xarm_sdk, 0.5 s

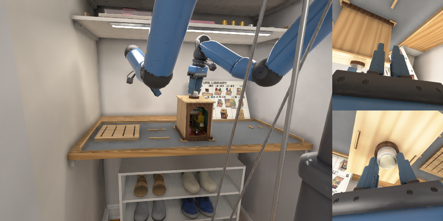R 557 50 234, 14 9 -99, -58 82 -1, 39. L 600 230 217, 14 -53 -84, 97 25 0, 17. Base. Camera -286 322 328, 96 -15 -22, -15 -99 2
right.set_servo_cartesian([557.1, 49.9, 233.8, -179.4, 9.6, -144.7])
right.set_gripper_position(351)
left.set_servo_cartesian([599.6, 229.7, 216.7, 179.8, 33.1, 104.5])
left.set_gripper_position(153)
base.move(0.0, 0.0, 0.0)

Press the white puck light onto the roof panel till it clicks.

right.set_servo_cartesian([557.4, 50.0, 219.5, -179.7, 9.2, -144.8])
right.set_gripper_position(272)
left.set_servo_cartesian([601.2, 229.9, 215.7, 179.8, 33.1, 104.6])
left.set_gripper_position(158)
